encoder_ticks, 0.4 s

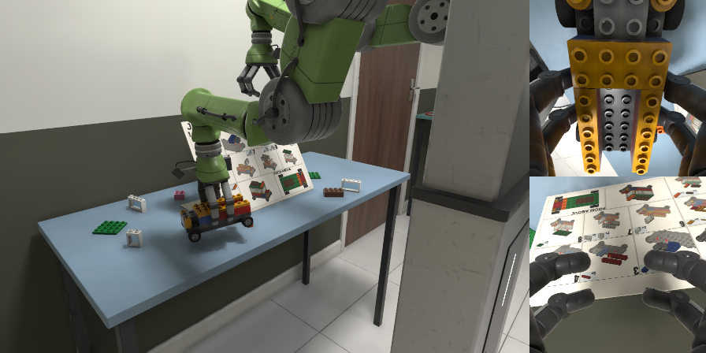R joints -8 -7 81 39 59 -147 -15, 525 -132 324, 0 0 -100, 12 99 0, 41, tips 18 -28 130, 18 28 130, -18 29 130, -18 -29 130. L joints -6 -16 25 83 147 114 -51, 388 146 71, -4 -7 -100, 94 -34 -2, 58, tips 19 37 146, 18 -37 146, -18 -37 146, -18 37 146. Torso joints 837. Base. Camera -237 587 413, 69 -66 -31, -69 -72 0
1952,1970,2965,2486,2722,377,1873,41,18,-28,130,18,28,130,-18,29,130,-18,-29,130,1980,1862,2331,2991,3717,3347,1464,58,19,37,146,18,-37,146,-18,-37,146,-18,37,146,837,0,0,2048

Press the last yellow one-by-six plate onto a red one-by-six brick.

1952,1970,2965,2487,2722,377,1873,40,18,-28,130,18,28,130,-18,29,130,-18,-29,131,2036,1838,2328,3016,3699,3332,1525,44,19,26,144,18,-22,144,-18,-21,144,-18,21,144,837,0,0,2048
